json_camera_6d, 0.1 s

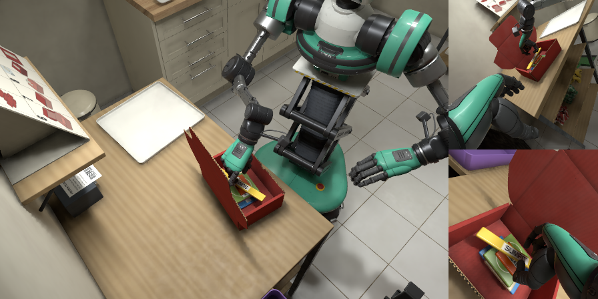R 48 89 1033, 3 59 81, -64 63 -44, 15, tips 17 26 107, 18 66 107, 6 45 64, -10 42 58, -22 41 52. L 408 75 925, -22 60 77, 97 10 21, 83, tips 15 2 124, 21 -96 126, 4 -95 126, -12 -96 121, -28 -97 106. Base. Camera 1785, -3 -60 -80
{"right": {"position": [0.048, 0.089, 1.033], "rotation": [0.771, 0.499, -0.396, -0.636, 0.632, -0.442], "gripper": 0.015, "thumb": [0.017, 0.026, 0.107], "index": [0.018, 0.066, 0.107], "middle": [0.006, 0.045, 0.064], "ring": [-0.010, 0.042, 0.058], "little": [-0.022, 0.041, 0.052]}, "left": {"position": [0.408, 0.075, 0.925], "rotation": [-0.049, -0.791, 0.609, 0.974, 0.098, 0.206], "gripper": 0.083, "thumb": [0.015, 0.002, 0.124], "index": [0.021, -0.096, 0.126], "middle": [0.004, -0.095, 0.126], "ring": [-0.012, -0.096, 0.121], "little": [-0.028, -0.097, 0.106]}, "base": [0.000, 0.000, 0.000]}

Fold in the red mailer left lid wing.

{"right": {"position": [0.054, 0.044, 1.013], "rotation": [0.808, 0.459, -0.369, -0.589, 0.640, -0.494], "gripper": 0.023, "thumb": [0.016, 0.020, 0.107], "index": [0.017, 0.073, 0.107], "middle": [0.006, 0.044, 0.069], "ring": [-0.010, 0.042, 0.061], "little": [-0.022, 0.041, 0.053]}, "left": {"position": [0.398, 0.071, 0.928], "rotation": [-0.049, -0.791, 0.609, 0.973, 0.099, 0.208], "gripper": 0.083, "thumb": [0.015, 0.003, 0.124], "index": [0.021, -0.096, 0.126], "middle": [0.004, -0.095, 0.126], "ring": [-0.012, -0.096, 0.121], "little": [-0.028, -0.097, 0.106]}, "base": [0.000, 0.000, 0.000]}
